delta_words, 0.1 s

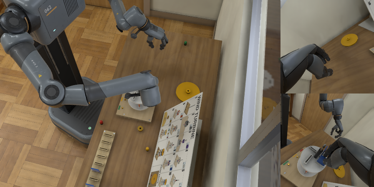R 2 1144 667, -7 99 13, 14 -12 98, 2, tips 17 38 123, 24 57 125, 6 56 125, -14 43 57. L 60 1182 950, 3 100 -1, -99 3 10, 28, tips 16 -24 124, 26 -69 124, 6 -69 124, -13 -40 66. Base. Camera 1337, -2 87 49, 100 2 0

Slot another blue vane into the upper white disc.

R right 0 tipaway 0 open 7t500496500i500504500m500505500r500499502 L right 0 open 1t500499500i500499500m500500500r500500500
